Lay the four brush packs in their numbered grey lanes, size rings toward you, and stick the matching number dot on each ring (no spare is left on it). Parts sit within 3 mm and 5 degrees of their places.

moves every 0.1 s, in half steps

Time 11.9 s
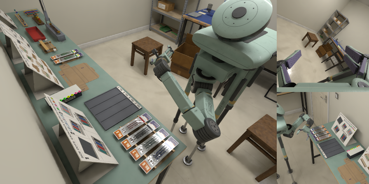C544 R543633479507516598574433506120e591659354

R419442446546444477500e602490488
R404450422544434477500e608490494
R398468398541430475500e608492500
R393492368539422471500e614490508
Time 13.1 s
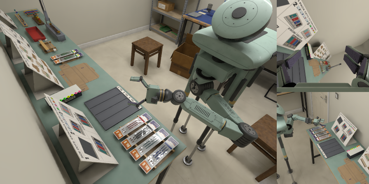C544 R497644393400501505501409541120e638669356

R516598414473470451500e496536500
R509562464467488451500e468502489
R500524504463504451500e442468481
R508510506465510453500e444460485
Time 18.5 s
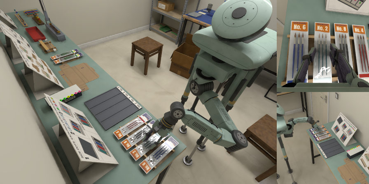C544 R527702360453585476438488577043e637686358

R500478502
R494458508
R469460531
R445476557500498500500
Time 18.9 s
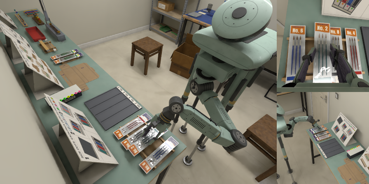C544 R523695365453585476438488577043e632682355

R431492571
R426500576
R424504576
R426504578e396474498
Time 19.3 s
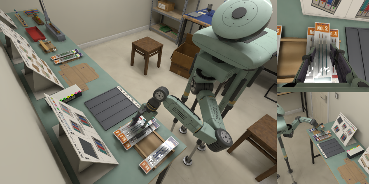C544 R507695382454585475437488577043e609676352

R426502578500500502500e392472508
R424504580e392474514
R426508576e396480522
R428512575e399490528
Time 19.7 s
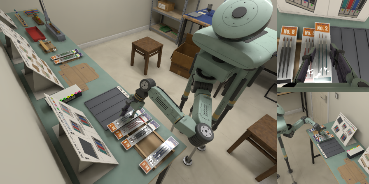C544 R491696399453585475437488577043e585670355

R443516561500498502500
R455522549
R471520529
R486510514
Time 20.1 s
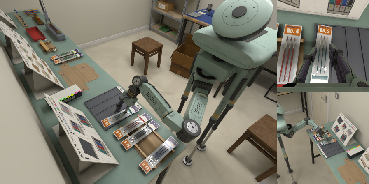C544 R482700408453585474436488576036e572670360

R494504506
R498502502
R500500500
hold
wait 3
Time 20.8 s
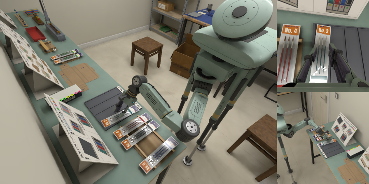C544 R482700409453584475436487576036e571670361

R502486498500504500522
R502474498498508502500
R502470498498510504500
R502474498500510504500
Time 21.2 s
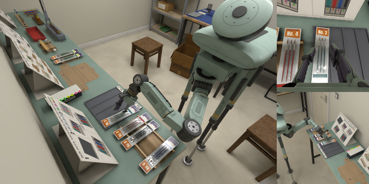C544 R482696409450584476440487579050e572669360

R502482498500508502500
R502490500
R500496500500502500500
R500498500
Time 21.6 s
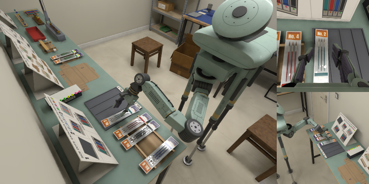C544 R482693409449583478444487582058e574668359

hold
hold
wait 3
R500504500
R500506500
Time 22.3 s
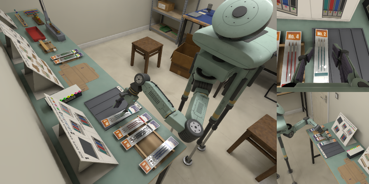C544 R482693409449583478444487582058e574668359

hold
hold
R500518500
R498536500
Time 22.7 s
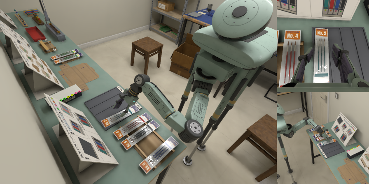C544 R482696409449583478444487582058e574669359

R498540500
R500532500
R500526500
R500520500
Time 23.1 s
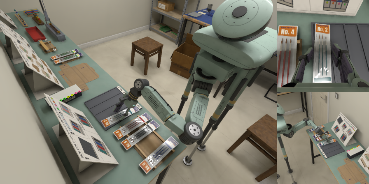C544 R482703408449583478444487581058e575674359

R500510500
hold
hold
R500500500500500500476
hold
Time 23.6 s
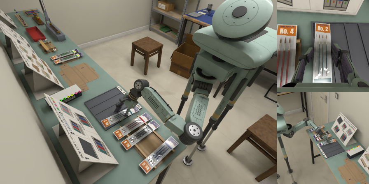C544 R482704408449583478444487582056e575674359

hold
hold
hold
hold
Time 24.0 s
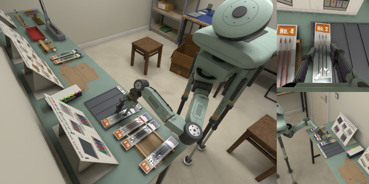C544 R482704408449583478444487582044e575674359

hold
hold
R500490502500496500500
R500480502500494500500
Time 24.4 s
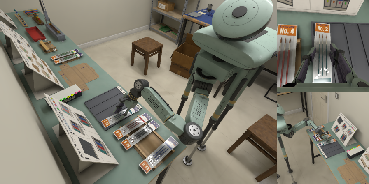C544 R482703409449583478443486581043e575674359

R498482502500490500500
R498490502500488500500
R498496502500490500500
R498498502
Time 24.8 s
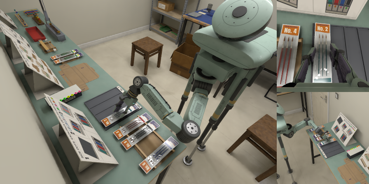C544 R482700409451583474437486576043e572672361

R500498500500498500500
hold
hold
hold
hold
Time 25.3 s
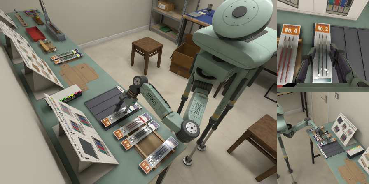C544 R482700409451583474436486576043e571672361

R498510500
R498518498
R498518498
R500514500
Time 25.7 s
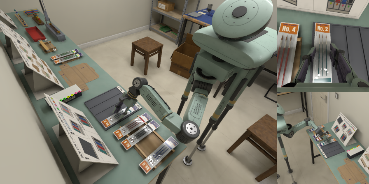C544 R481703409451583474436486576043e572673361

R500510500
R500508500500500500515
R500504500500500500513
hold
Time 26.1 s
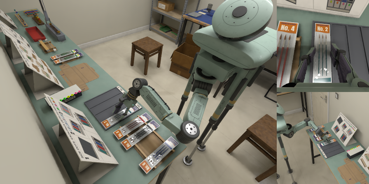C544 R481704409451583474436486576051e572674361

hold
hold
hold
R500484500
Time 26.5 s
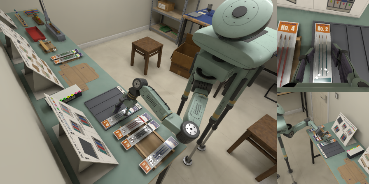C544 R482704409451583474436487576056e572674361

R502464498
R508442492e504464496
R518434482500500498505
R541450463500502498500
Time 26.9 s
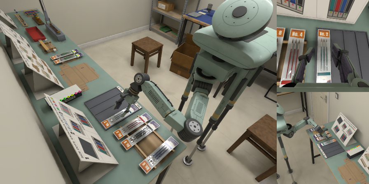C544 R484692406451583474437487576060e573668360

R559480447
R567496439502502498497
R563502445502504496500
R551504455
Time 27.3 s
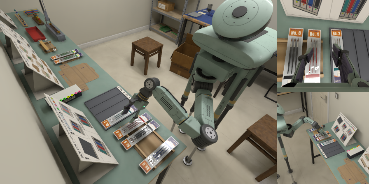C544 R498691394452584476438487578059e590671354

R537504467
R522504480
R514502488500500498500
R506500494
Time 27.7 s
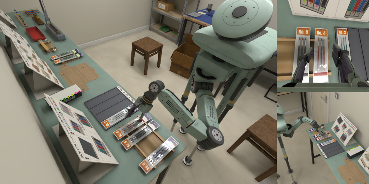C544 R503691390452585476438487578059e598673353

hold
hold
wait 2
R500518500
R500534498
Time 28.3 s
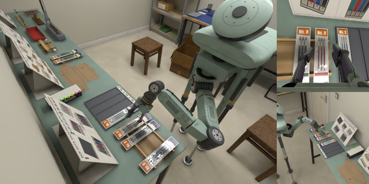C544 R503693390453585476438487578058e598674353

R498538498
R500534500
R500526500
R500520500
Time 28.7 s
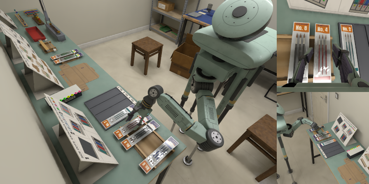C544 R503700389453585476438487578059e600678353

hold
hold
R500500500
R500500500500500500476
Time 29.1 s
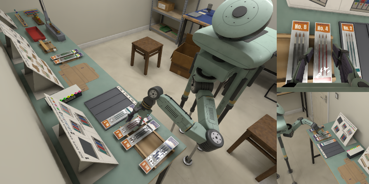C544 R503702389453585476438487578059e600679353

hold
hold
hold
hold
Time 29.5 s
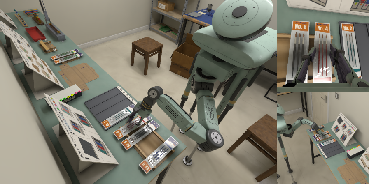C544 R503701389453585476438487578043e600679353

hold
hold
hold
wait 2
R500482500e498484498
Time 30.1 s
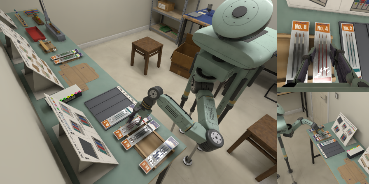C544 R503701389453585476438487578043e600679353

R496466504e488472498
R476462523
R455474545500498500500
R441488559
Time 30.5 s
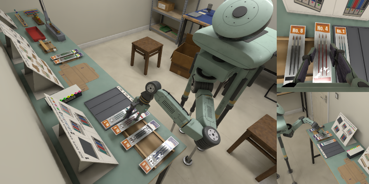C544 R498695394453585476438487577043e591673354

R433500567
R433504567500498502500
R431506569
R433512567500498502500
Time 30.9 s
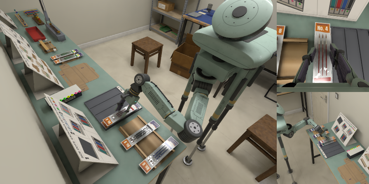C544 R483695409453585475436487576043e571669361

R439516563
R451518549e447494533
R465520537
R478514522
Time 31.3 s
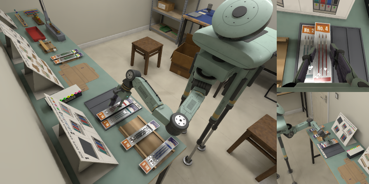C544 R472699420453585474436487576043e558668369

R488510512
hold
hold
R500500500
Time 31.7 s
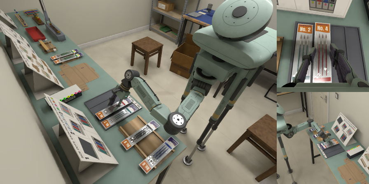C544 R471700422453584475436487576043e556669370

hold
hold
R500508500
R498514500
R498516500
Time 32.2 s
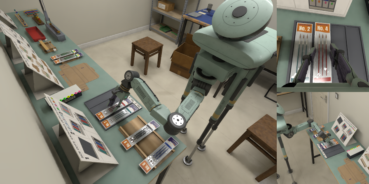C544 R470702422453584475436487576043e556670370

R500514500
R500510500
R500506498500500500515
R500504498500500498513
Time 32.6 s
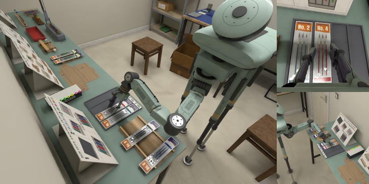C544 R470704422453584475436487576045e556671370

hold
hold
hold
hold
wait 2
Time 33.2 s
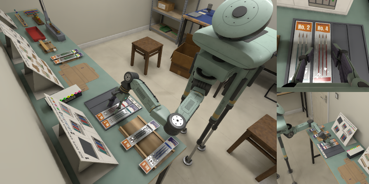C544 R470704422453585475436487576056e556671370

R502480500
R504458498500500500505
R512438486
R527434471
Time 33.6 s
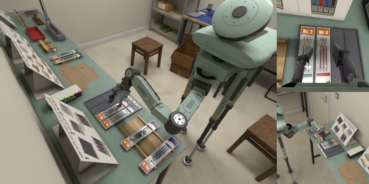C544 R473694420453585475436487576061e557667369

R547456449500498500497
R563484433
R570500425e591514452
R570502423e599514456
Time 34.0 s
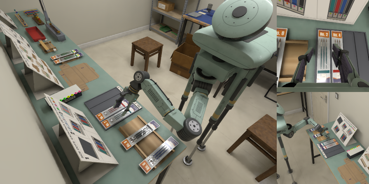C544 R486690405453584475436487576058e572667360

R570502423
R570504423
R570504425
R570502423
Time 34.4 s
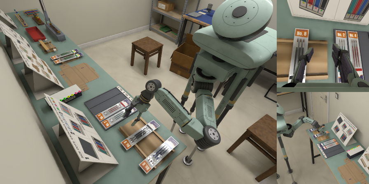C544 R501691388453585475436487576058e594672353

R570502423500498500500
R570502423
R572502423e604520504
R570502425
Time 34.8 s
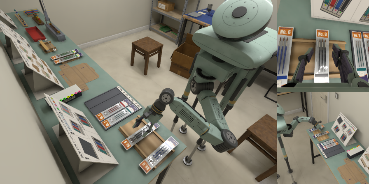C544 R516691371453584474435487575058e617678352

R568500425500498498500
R570500423
R570502425
R565502429
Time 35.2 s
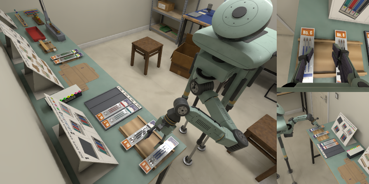C544 R531692355453585474435487575058e635684357

R553502441e558510523
R539502457
R527500473
R516500482
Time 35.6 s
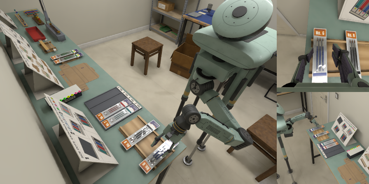C544 R539692346454585474435487575058e645686361

hold
R502500498
hold
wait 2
R500516500500498500500
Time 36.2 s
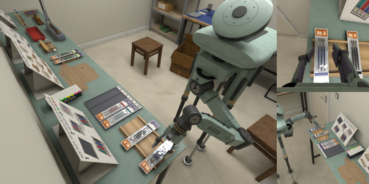C544 R540692346454585474435487575058e646686361

R500532500
R500538500
R500534498
R502526500
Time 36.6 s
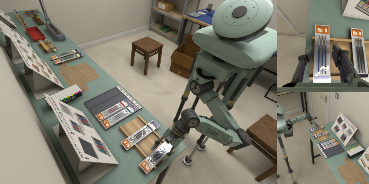C544 R540699346454585474434487574058e647691363

R502518500
R500510500
hold
hold
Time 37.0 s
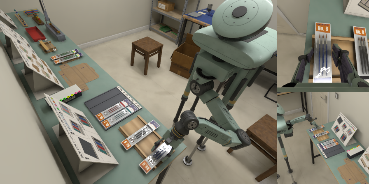C544 R540702346454585474434487574058e647693364

R500500500500500500476
hold
hold
hold
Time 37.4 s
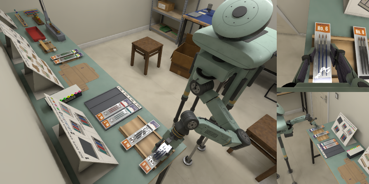C544 R540702346454585474434487574044e647693364

hold
hold
hold
hold
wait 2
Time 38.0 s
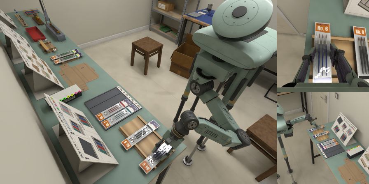C544 R540702346454585474434487574043e647693364

R498480502
R494460508
R473462529
R451474553
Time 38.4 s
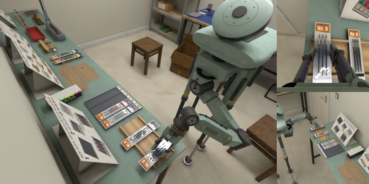C544 R537695348454585474434487574043e644688361

R437488569e437470469
R430498577e427472470
R432502575
R430502575
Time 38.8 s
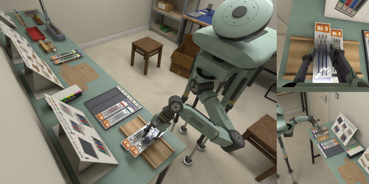C544 R523694364454585473434488574043e628682355

R428502577500502500500
R428502577
R428502579
R430502577500502502500
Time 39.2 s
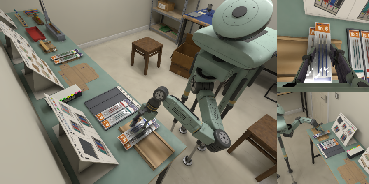C544 R507694381454585474434488574043e605677352

R432502577
R430502575
R428502579e400476522
R428502577
